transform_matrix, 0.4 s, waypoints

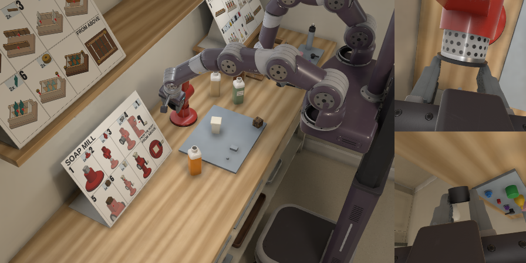R 332 -226 122, -30 -41 -86, 86 -51 -5, 27. L 655 164 141, 25 -30 -92, -97 -3 -25, 54. Base. Camera -101 1278 1307, 36 -62 -70, -87 -49 -1
right matrix: 0.421 0.857 -0.297 0.332 0.757 -0.513 -0.406 -0.226 -0.500 -0.054 -0.864 0.122; gripper: 0.027
left matrix: -0.047 -0.967 0.252 0.655 -0.953 -0.033 -0.302 0.164 0.300 -0.254 -0.919 0.141; gripper: 0.054
base: 0.000 0.000 0.000

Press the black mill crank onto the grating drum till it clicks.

right matrix: 0.421 0.857 -0.297 0.333 0.756 -0.513 -0.407 -0.226 -0.501 -0.053 -0.864 0.122; gripper: 0.000
left matrix: -0.047 -0.967 0.252 0.654 -0.953 -0.032 -0.301 0.153 0.299 -0.255 -0.920 0.141
